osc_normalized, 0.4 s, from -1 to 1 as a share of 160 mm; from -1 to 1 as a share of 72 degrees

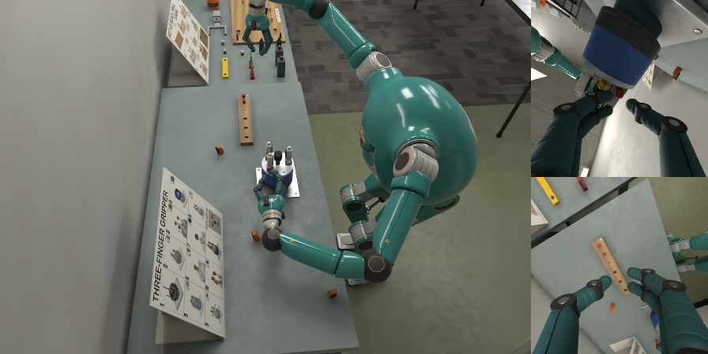R 520 -355 293, -1 0 -100, -91 41 1, 22, tips 0 -20 146, 12 19 147, -12 19 147. L 522 140 124, -4 -100 5, 88 -6 -46, 17, tips 0 18 145, 12 -17 147, -12 -17 146. Base. Camera 613 998 1153, -6 -64 -77, -100 9 0

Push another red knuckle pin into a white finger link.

[0.000, 0.000, 0.000, 0.000, 0.000, 0.000, 0.66, 0.000, 0.000, 0.000, 0.000, 0.000, 0.000, 0.000, 0.000, 0.000, -0.003, 0.053, 0.007, 0.000, 0.000, 0.000, 0.72, 0.000, 0.000, 0.000, 0.000, 0.000, 0.000, 0.000, 0.000, 0.000, 0.000, 0.000, 0.000]
